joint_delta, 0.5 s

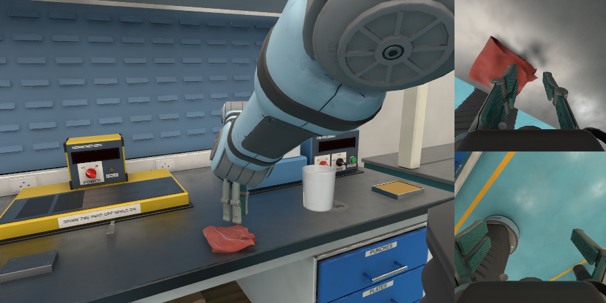R joints 68 21 46 9 -115 -16, 521 -387 161, 0 0 -100, 0 -100 0, 120. L joints 46 34 55 22 -107 60, 447 465 49, -4 1 -100, 98 -18 -4, 41. Torso joints 323. Camera -171 233 339, 90 37 -21, 37 -93 -4

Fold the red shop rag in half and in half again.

R499500502500499500500 L579456314387549440473
